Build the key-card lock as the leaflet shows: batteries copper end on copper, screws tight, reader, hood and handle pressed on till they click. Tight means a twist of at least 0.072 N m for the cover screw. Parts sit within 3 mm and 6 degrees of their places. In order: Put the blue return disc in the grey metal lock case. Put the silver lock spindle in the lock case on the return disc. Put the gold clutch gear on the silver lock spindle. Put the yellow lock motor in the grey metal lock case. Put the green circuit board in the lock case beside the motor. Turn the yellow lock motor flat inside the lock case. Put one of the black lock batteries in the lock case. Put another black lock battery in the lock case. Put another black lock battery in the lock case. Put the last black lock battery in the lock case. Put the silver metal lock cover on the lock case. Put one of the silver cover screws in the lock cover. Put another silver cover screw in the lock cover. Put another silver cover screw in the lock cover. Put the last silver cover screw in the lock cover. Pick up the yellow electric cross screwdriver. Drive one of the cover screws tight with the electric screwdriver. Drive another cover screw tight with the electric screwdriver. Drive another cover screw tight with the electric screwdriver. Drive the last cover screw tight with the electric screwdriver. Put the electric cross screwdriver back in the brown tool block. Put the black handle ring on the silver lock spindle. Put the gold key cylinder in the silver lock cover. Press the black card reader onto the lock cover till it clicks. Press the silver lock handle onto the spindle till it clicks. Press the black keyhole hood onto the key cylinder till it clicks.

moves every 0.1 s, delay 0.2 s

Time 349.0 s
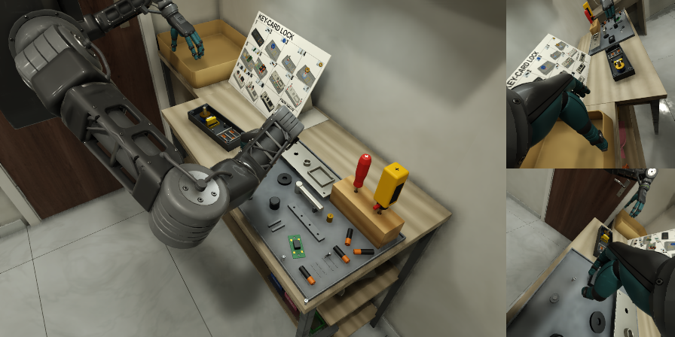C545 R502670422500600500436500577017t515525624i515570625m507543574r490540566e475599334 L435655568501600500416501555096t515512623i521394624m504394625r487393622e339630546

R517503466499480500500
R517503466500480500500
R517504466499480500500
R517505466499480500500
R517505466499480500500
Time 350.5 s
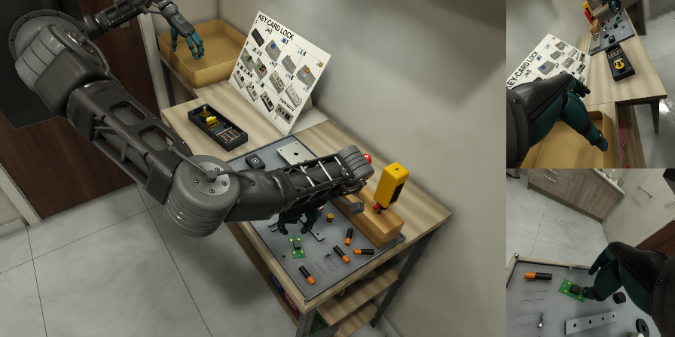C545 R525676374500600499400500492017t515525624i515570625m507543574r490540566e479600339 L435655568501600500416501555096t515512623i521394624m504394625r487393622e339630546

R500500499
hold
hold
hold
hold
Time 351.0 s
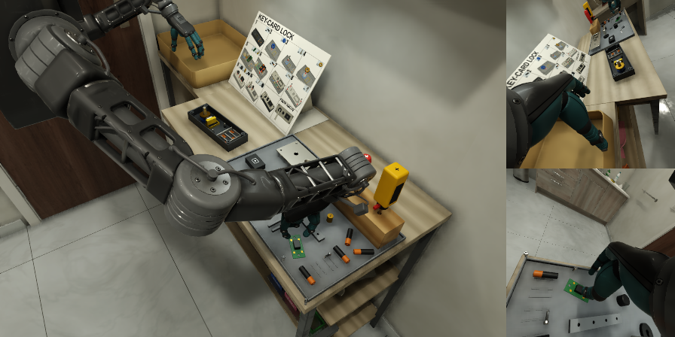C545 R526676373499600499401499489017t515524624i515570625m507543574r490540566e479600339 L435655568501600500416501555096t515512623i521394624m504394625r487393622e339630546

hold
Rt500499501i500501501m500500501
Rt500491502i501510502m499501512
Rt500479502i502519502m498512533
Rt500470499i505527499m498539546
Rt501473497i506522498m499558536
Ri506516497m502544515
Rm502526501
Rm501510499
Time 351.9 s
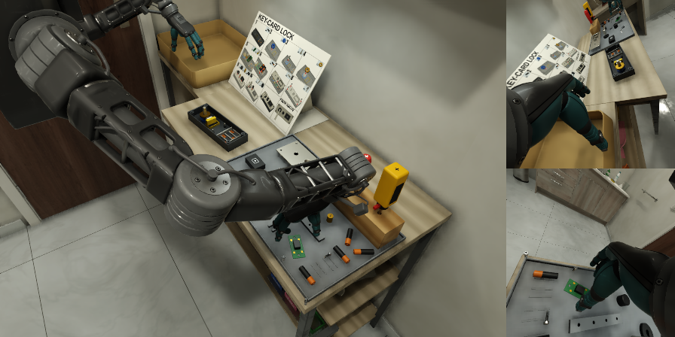C545 R526676373499600499401499489089t515492624i521601626m504590626r490540566e479600339 L435655568501600500416501555096t515512623i521394624m504394625r487393622e339630546

hold
Rm500502500
Rt500508501i500496501m500494500
R500503501t500516501i500488501m500487500
R501506501t500515501i500487501m500487500
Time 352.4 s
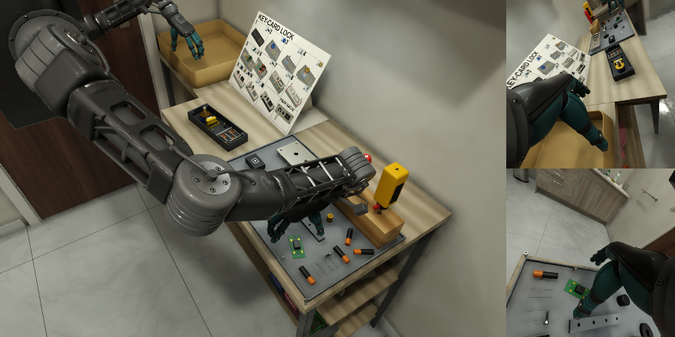C545 R526676373499600499401499489094t515493624i523603625m506602625r490540566e479600339 L435655568501600500416501555096t515512623i521394624m504394625r487393622e339630546

R501508501501499499500t500512500i500489500m500487500
R501508501t499513500i500489500m500488500
R501509500t499514500i500489500m500488500e502500503
R501509501t500513500i500489500m500488500
R502508501t500510500i500489500m500488500
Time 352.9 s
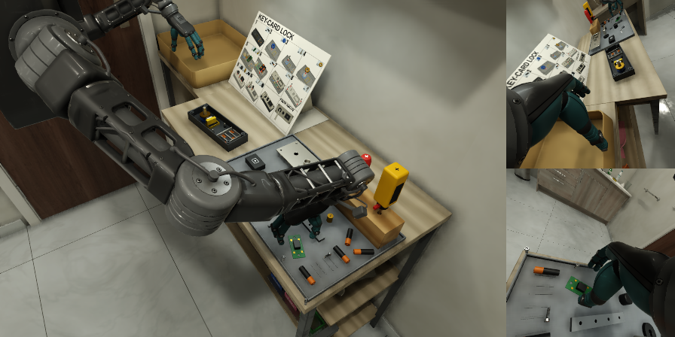C545 R526681373500600499401500489051t515516625i523582626m506581625r490540566e480601340 L435655568501600500416501555096t515512623i521394624m504394625r487393622e339630546

R501509501t500508500i500488500m500489500
R501511500t500501500i500498500m500499500
R500514501t500501500i500496500m500497500
R500511500t501503499i500496499
R500505500t501510498i500492499m500494499r500500498
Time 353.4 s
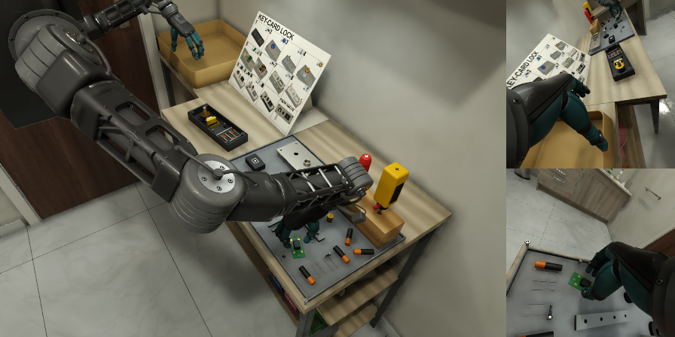C545 R527687374500600500401500489032t515523625i523571626m506570625r490540566e480603343 L435655568501600500416501555096t515512623i521394624m504394625r487393622e339630546

Rt500502500i500498500m500499500r500500501
R500501500t500506499i500497499m500497499r500500499
Rt499501501i500496500m500496501r500500501
hold
Rt500501501m500496501
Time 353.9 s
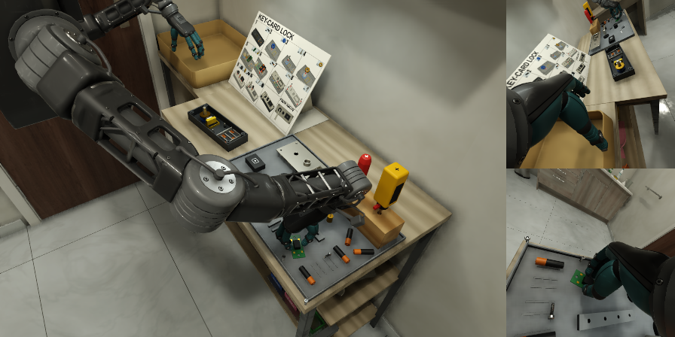C545 R527687373500600500401500489018t515531624i523564625m506564625r490540565e480604344 L435655568501600500416501555096t515512623i521394624m504394625r487393622e339630546

Rt500504500i500496500m500495500
Rt500505500i500496500m501494499
Rt500500499i500496500m501497499
Rt500505498i500499499
Rt501513496i499497498m499495497r500500498
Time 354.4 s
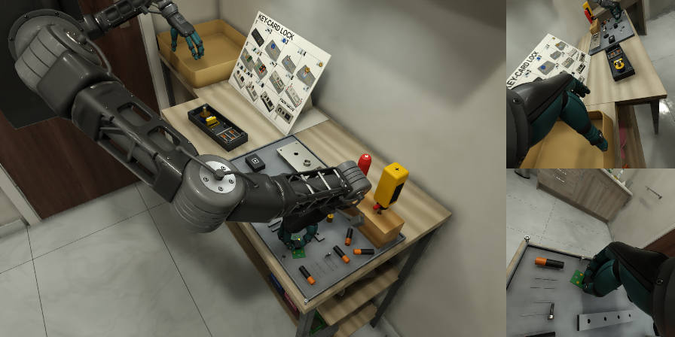C545 R527687374500600500401500489013t515532625i524560626m507560626r490540566e480604344 L435655568501600500416501555096t515512623i521394624m504394625r487393622e339630546

R500497500t502519494i499494498m499492497r500500497
R500493500i499493498r500500497
R500485500t501515495m499492497r500500497
R501477500i499492497m499491496r500500497
R501475500r500500497
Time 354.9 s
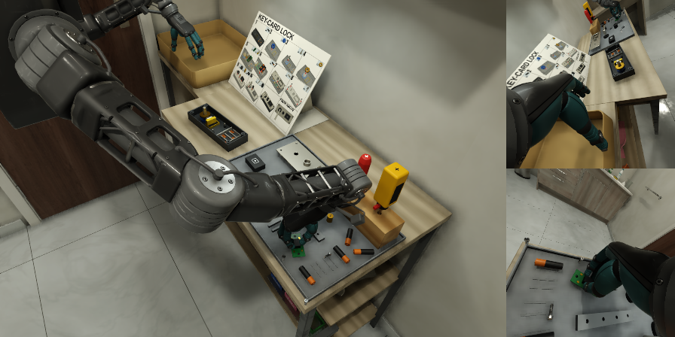C545 R527684374500600499401500489011t515534624i524561625m506560626r490540562e480603342 L435655568501600500416501555096t515512623i521394624m504394625r487393622e339630546

R500482500
R499490500m500492496r500501497
R500496500
hold
R500499500r500501499
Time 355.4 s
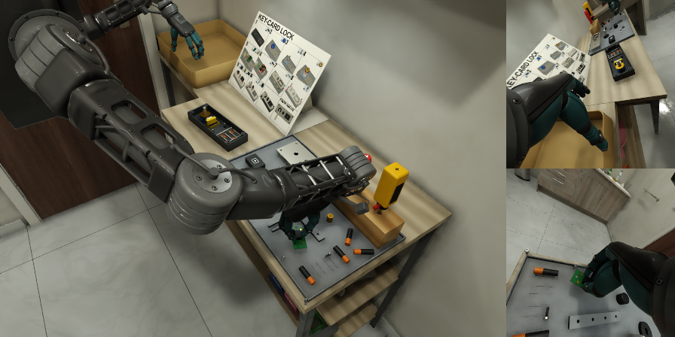C545 R527676374500600500401500488011t515534624i524560625m506560625r490541558e480599339 L435655568501600500416501555096t515512623i521394624m504394625r487393622e339630546

hold
R500500500
Rr500501499
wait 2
R491496520500504500500
R481493540500509500500
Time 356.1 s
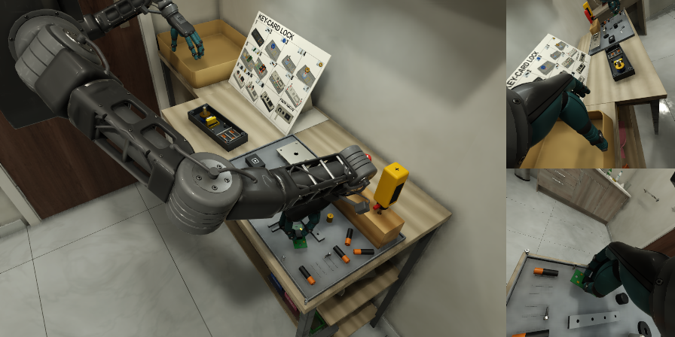C545 R527676374500600500401500489011t515534624i524560625m506560625r490543556e480599340 L435655568501600500416501555096t515512623i521394624m504394625r487393622e339630546

R476492550501511501500
R476493549501511501500
R477493548500511501500
R477493549500512501500e503506508
R477494550500512501500
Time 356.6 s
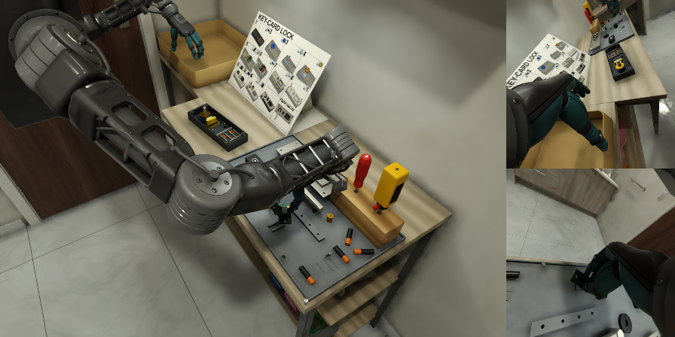C545 R517673394500600500400500505011t515534624i524560625m506560625r490543556e480602341 L435655568501600500416501555096t515512623i521394624m504394625r487393622e339630546

R477495549500511501500
R477496549501511501500
R477497549501512501500
R477499549501512501500
R477500549501511500500
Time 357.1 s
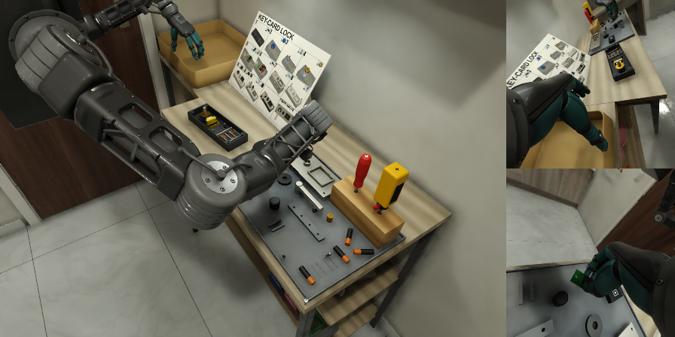C545 R505670420498600499403499525011t515534624i524560625m506560625r490543556e481608349 L435655568501600500416501555096t515512623i521394624m504394625r487393622e339630546

R476501549501511500500
R477502549500512501500e502513522
R477503549500512501500e502512524
R478503549501511500500
R477504549501511500500
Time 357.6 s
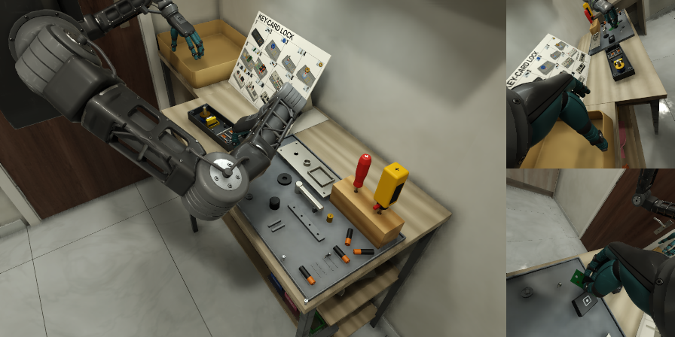C545 R493671446497600500411497545011t515534624i524560625m506560625r490543556e482616360 L435655568501600500416501555096t515512623i521394624m504394625r487393622e339630546

R476506548501511501500
R477507548501511501500
R477508548501511500500
R477508549501511500500
R478509547501511500500
